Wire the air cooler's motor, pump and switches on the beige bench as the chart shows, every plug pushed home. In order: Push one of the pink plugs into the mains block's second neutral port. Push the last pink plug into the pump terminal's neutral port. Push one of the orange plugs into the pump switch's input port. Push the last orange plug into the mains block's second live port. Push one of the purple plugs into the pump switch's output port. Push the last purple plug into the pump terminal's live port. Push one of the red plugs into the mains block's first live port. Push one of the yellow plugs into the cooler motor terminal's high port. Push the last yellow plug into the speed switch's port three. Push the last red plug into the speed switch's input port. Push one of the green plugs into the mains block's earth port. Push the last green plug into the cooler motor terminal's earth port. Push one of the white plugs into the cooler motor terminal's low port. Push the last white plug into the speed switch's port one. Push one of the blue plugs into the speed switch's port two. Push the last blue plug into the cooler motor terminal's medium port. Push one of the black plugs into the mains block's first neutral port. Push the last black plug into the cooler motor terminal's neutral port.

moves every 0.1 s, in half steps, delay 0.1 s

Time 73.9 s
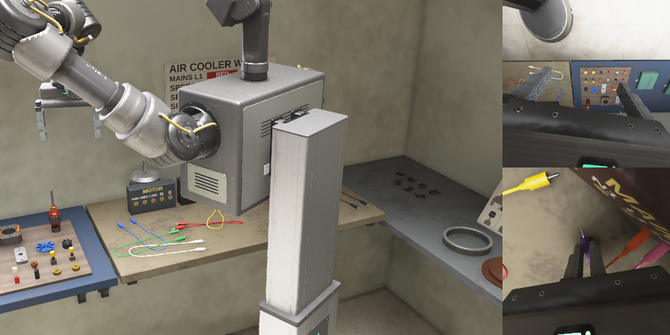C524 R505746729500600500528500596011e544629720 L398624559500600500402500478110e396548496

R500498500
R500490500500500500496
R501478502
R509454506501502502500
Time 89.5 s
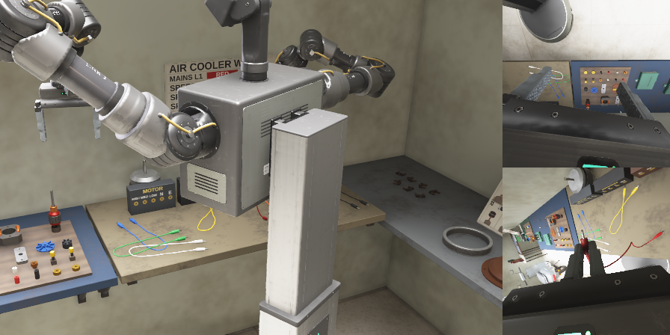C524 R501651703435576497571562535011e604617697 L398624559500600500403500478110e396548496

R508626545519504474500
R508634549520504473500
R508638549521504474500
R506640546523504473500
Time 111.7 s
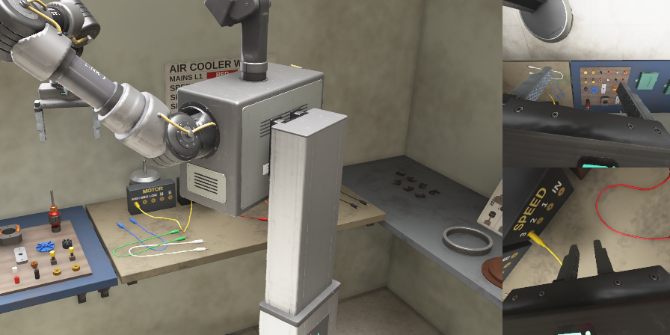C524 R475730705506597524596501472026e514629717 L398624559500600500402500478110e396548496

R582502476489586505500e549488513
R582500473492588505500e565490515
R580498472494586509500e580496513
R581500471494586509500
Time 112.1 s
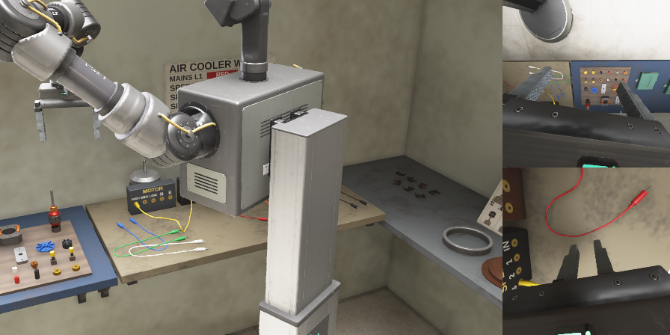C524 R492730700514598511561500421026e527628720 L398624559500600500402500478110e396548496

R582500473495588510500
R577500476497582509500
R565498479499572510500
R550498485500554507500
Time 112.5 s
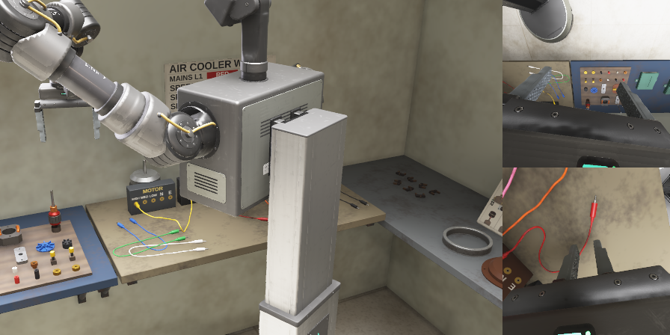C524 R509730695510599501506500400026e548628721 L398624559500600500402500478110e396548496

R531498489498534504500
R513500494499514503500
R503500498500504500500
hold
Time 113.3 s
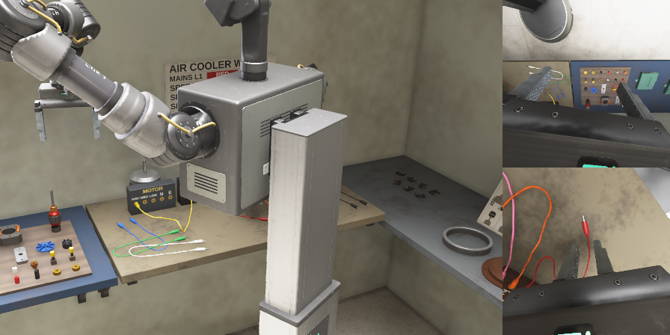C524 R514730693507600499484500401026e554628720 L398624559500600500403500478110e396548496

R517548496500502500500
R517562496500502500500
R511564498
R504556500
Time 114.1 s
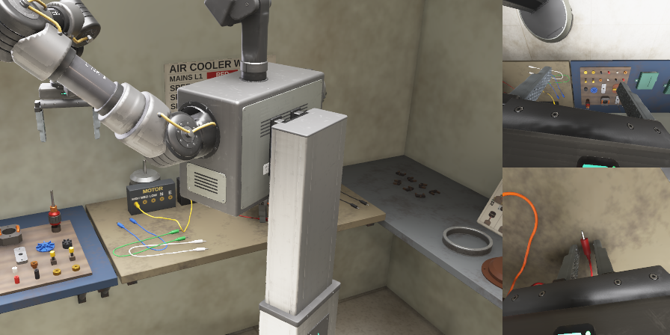C524 R518747692507600499482500402026e553637718 L398624559500600500403500478110e396548496

hold
hold
hold
R500498500500500500496
R500490500
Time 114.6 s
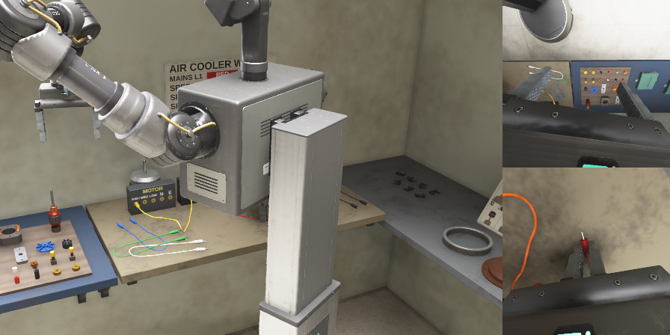C524 R518747692507600499481500402011e554637718 L398624559500600500403500478110e396548496

R500478500
R497452502500496500500
R492430505499490498500
R479424511498474494500
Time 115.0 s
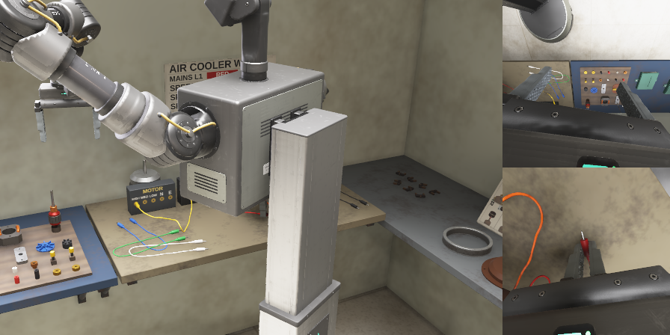C524 R517738693507600499484500401011e555632719 L398624559500600500403500478110e396548496

R469440518499456491500e455466515
R453462526500432488500
R444486531503416486500
R441498534505408485500
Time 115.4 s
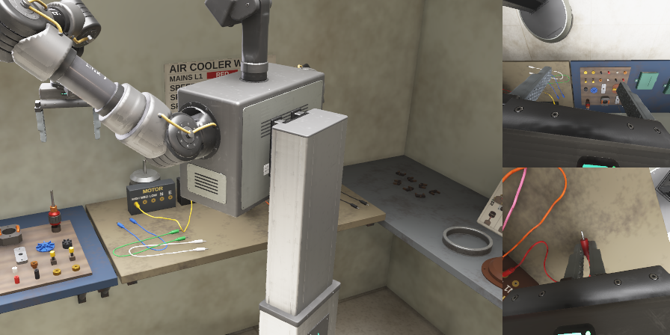C524 R508729697513599504529500404011e543628721 L398624559500600500403500478110e396548496

R442500535507406486500
R442500533511406488500e419500496
R442498533512406490500e429496494
R441498534515406493500e446494494
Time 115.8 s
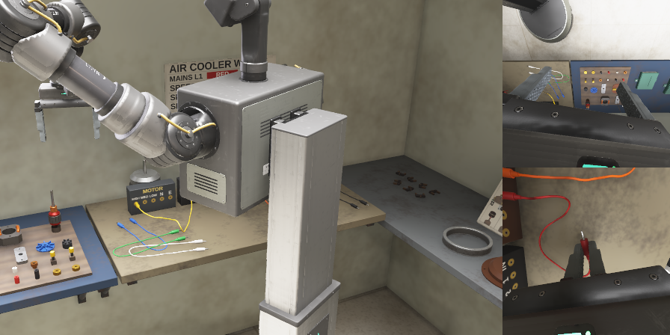C524 R496729704514597520583500444011e526628720 L398624559500600500402500478110e396548496

R441500531513406494500
R443506530515408497500
R444510531514408500500
R450516530514416503500
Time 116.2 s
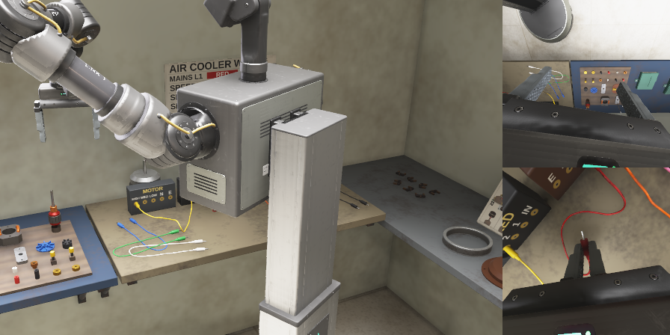C524 R484731711498594535600499508011e523629719 L397624559500600500402500478110e396548496

R457516526512430504500e534502504
R472512516508452505500
R482506509504474502500
R495504503501490502500
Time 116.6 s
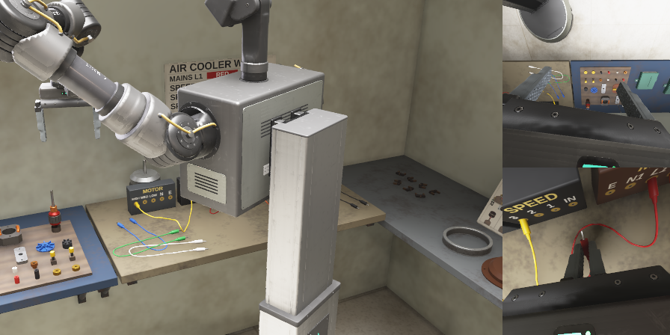C524 R477733714483591537590499543011e527629720 L398624559500600500403500478110e396548496

hold
hold
hold
R498504501491500497500
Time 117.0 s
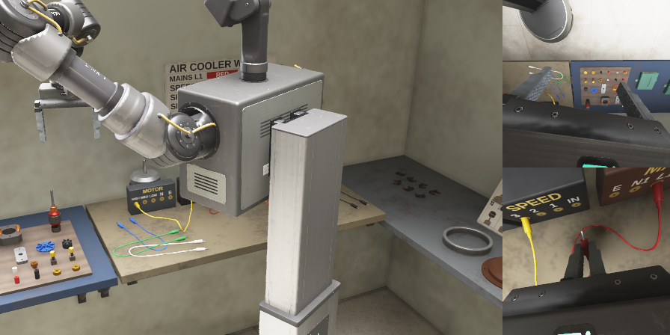C524 R477733715482591537590500544011e528629720 L398624559500600500403500478110e396548496

R495508503480500491500
R491512515470500486500
R488514522465500482500
R486514526467500486500
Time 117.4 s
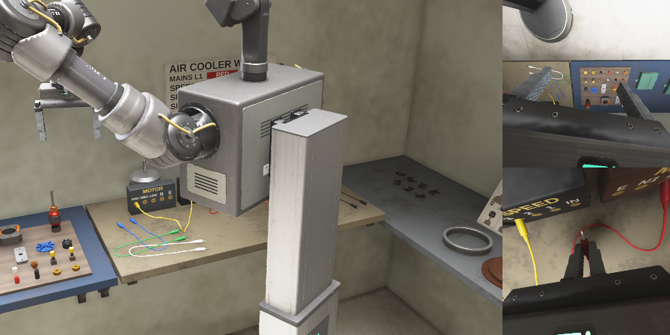C524 R475736717491598519590500544011e526628720 L398624559500600500403500478110e396548496

R487510528474500489500
R487506525484500494500
R488500522493500497500
R492500517499500498500
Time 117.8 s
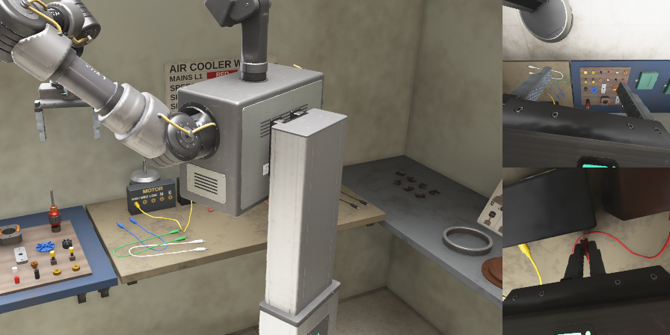C524 R472737722496600506590501544011e522628719 L398624559500600500403500478110e396548496

R494498516
R494498516
R493500519
R493500522
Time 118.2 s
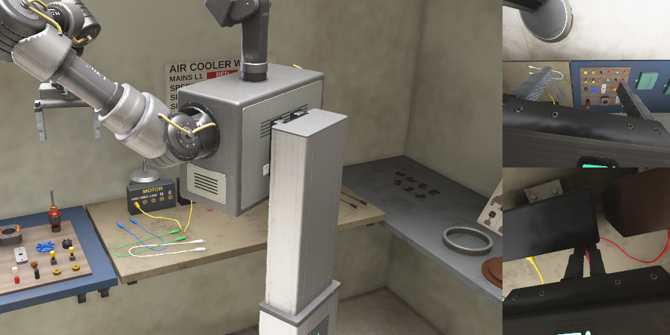C524 R471737725497600505589500545011e520628719 L398624559500600500403500478110e396548496

R493498522
R494498523
R492498524
R494498523
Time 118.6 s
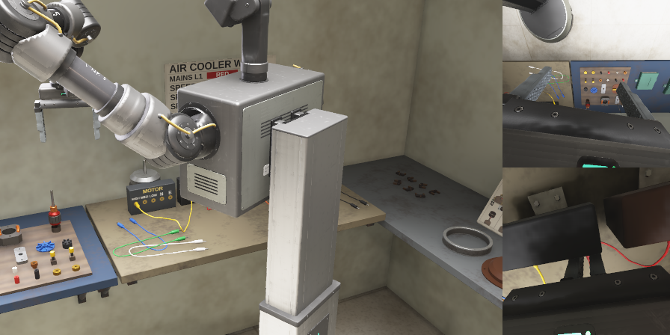C524 R470737727497600504589500545011e518628718 L398624558500600500403500478110e396548496

R496498517
R500500507
R504500500
R505500497
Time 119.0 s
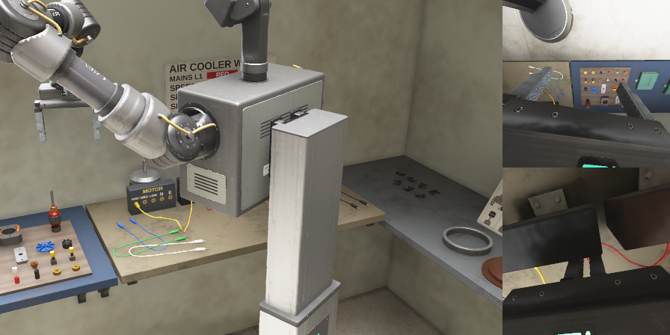C524 R470737727497600506589500545011e519628718 L398624559500600500403500478110e396548496

hold
R505498497
hold
hold
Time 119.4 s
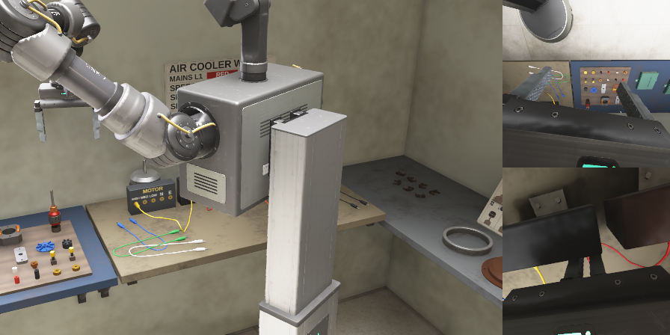C524 R470737727496600506589500545011e519628719 L397624559500600500403500478110e396548496

R505498497499500498515
R505498497499500498510
hold
hold
R502494499
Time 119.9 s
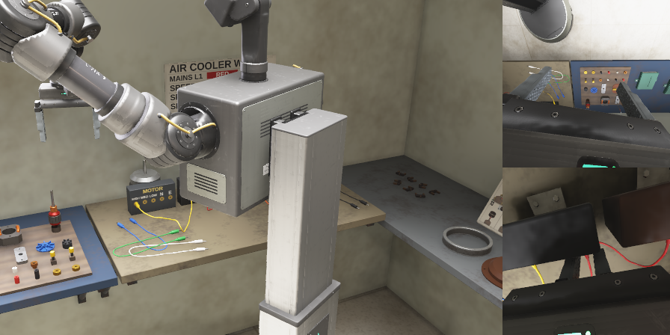C524 R471737727497600506589500545021e520628719 L398624559500600500402500478110e396548496

R501484497
R502472492
R503460479e512470507
R497464459500506500505e505476504
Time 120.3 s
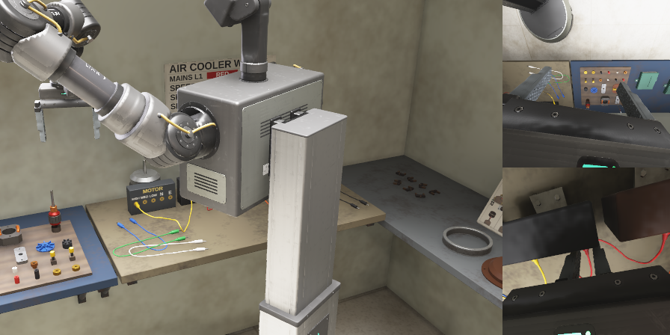C524 R471733726497600506590500545021e521624720 L398624559500600500402500478110e396548496

R484480434500518500500e484492498
R461496411500538500500e455510489
R438498397500562500500
R425498384499584498500
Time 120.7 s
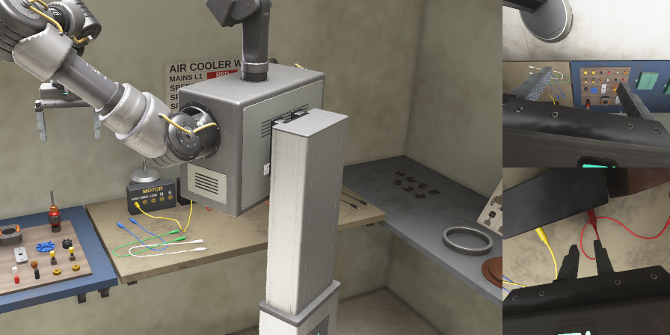C524 R466729711498600507596500526026e513625717 L398624559500600500403500478110e396548496

R425500377499596498500
R427500376500602500500
R431500378500602500500e392520439
R433500386500598500500e393508434
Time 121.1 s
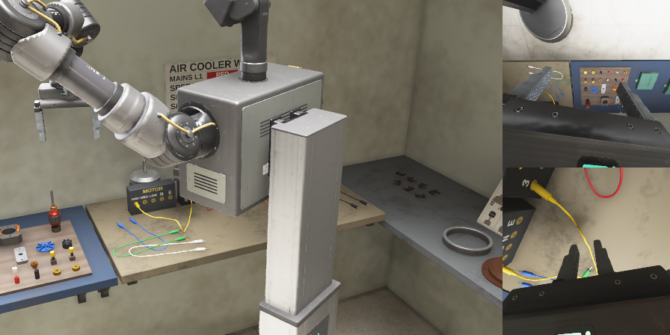C524 R451729685502600506591500459026e492632707 L397624559500600500403500478110e396548496

R440500400500586500500e407496437
R455502424499566498500e434500450
R473500455499542498500e463502469
R490500480500520500500
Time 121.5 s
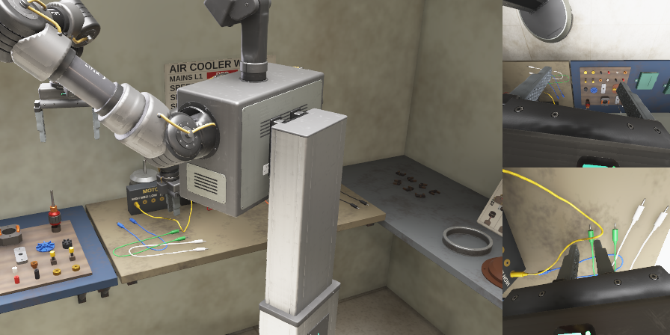C524 R440729666506600504556500417026e478632696 L397624559500600500402500478110e396548496

R497500495
hold
hold
hold
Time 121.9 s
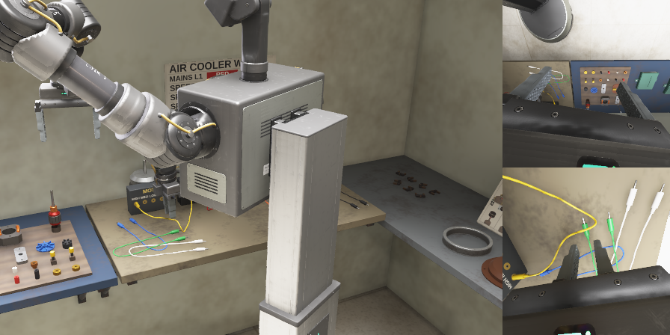C524 R439729665506600504552500415026e477632695 L398624559500600500402500478110e396548496

R503512501
R507526503
R510546505500498500500
R510560508
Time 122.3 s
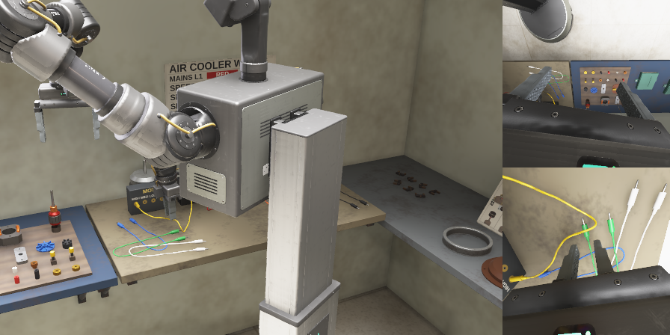C524 R440733665506600504552500415026e478636695 L398624559500600500403500478110e396548496

R508566505500498500500
R503556501
R501536497
R502520499501500502482
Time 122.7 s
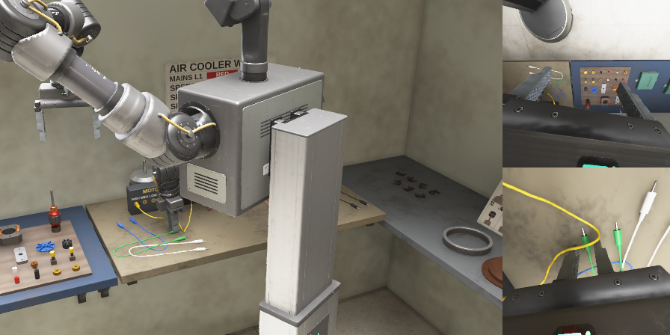C524 R441745666506600504553500415026e479643692 L398624559500600500403500478110e396548496

hold
hold
hold
R497500499
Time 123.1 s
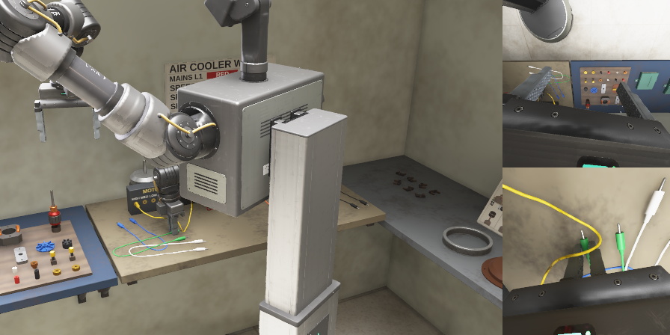C524 R441747666506600504553500415011e479644692 L398624559500600500403500478110e396548496

R488498493
R481498486497500499496
R476496482
R477494484500500500500
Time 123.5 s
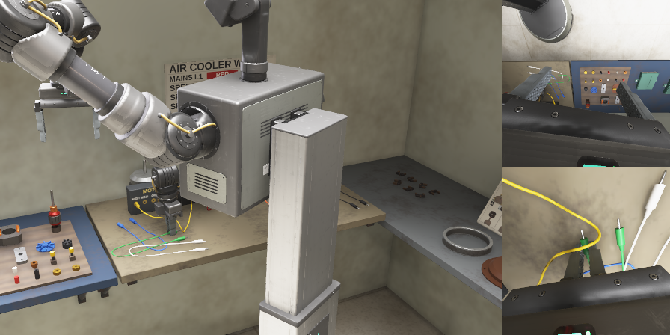C524 R439747664506600503553499415011e476644689 L398624559500600500403500478110e396548496

R485476488
R495454496e492466510
R497414499e496440524
R496378500500498500500e491406527
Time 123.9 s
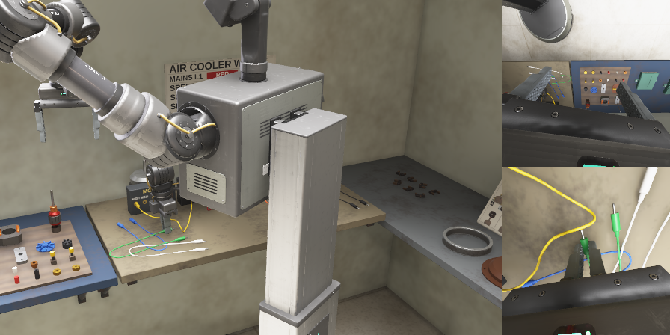C524 R436740662506600503553500415011e475638691 L397624559500600500403500478110e396548496

R494350502502490499500e483368521
R497334502502480496500e479334509
R496324500501466494500e487318494
R494320499503454493500e494314476
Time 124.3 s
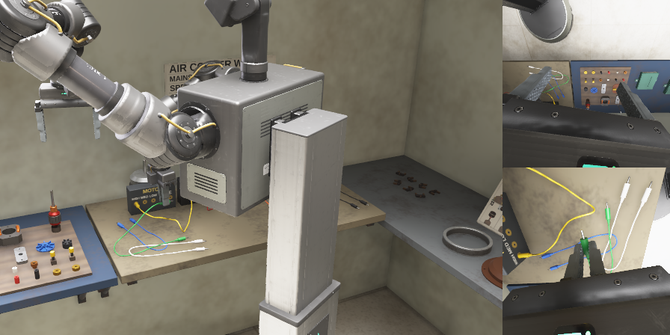C524 R435709662505600505561501421011e472606693 L398624559500600500403500478110e396548496

R496320498505446492500e505330468
R500324496506444494500e519332456
R500342496506444494500e528354455
R498358497507444496500e533378455
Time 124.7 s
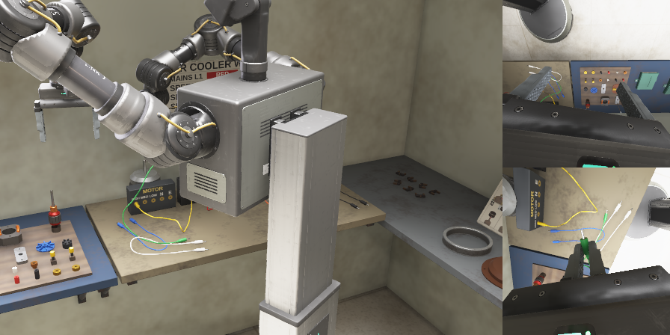C524 R434673662506599511586501449011e475573686 L398624559500600500403500478110e396548496

R498376497505442497500e534402461
R500396496505444497500
R501408497506444498500
R500420500507444500500
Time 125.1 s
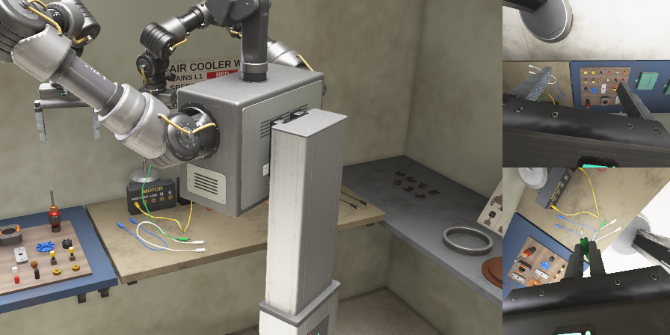C524 R434648661502599517599500488011e483555679 L398624559500600500402500478110e396548496

R499428503507444500500
R499436503507446500500
R500440500506450501500
R501446497506458501500
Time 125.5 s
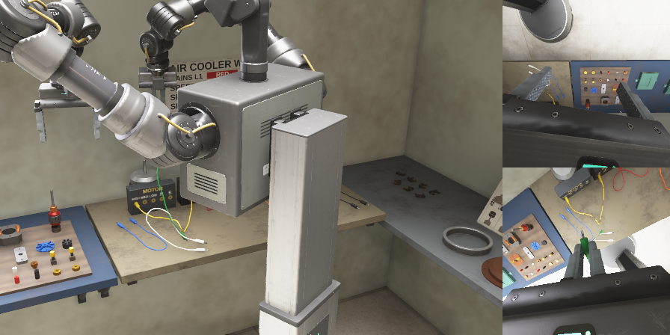C524 R434633661494598521596500527011e490546676 L398624559500600500402500478110e396548496

R502452499503472501500e530468488
R501456502501486502500
R501462502500494500500
R500470500500498500500e515480483
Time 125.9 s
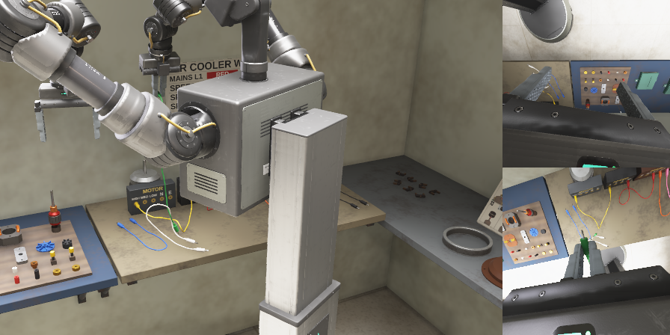C524 R434624661489597521590500544011e496540674 L398624559500600500403500478110e396548496

R500482500e511484483
hold
hold
hold
